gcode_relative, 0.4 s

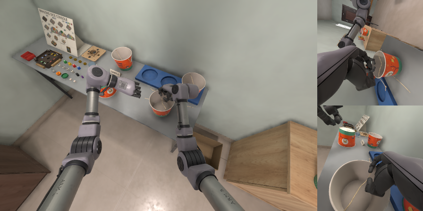R 634 -25 939, -7 32 -94, 87 49 10, 5, tips 15 32 108, 22 61 109, 5 43 74, -11 40 66, -27 38 59. L 611 123 1033, 43 -40 -81, 54 83 -12, 5, tips 16 -32 109, 22 -60 110, 5 -44 74, -11 -40 66, -27 -38 60. Base. Head 0 62. Camera 225 0 1596, 47 0 -88, 0 -100 0

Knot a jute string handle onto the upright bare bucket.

T1 G91 G1 X-29.5 Y-38.3 Z46.1 A0.6 B-4.2 C2.7 S5.5
T2 G91 G1 X1.9 Y0.0 Z1.9 A0.5 B1.9 C2.1 S4.9
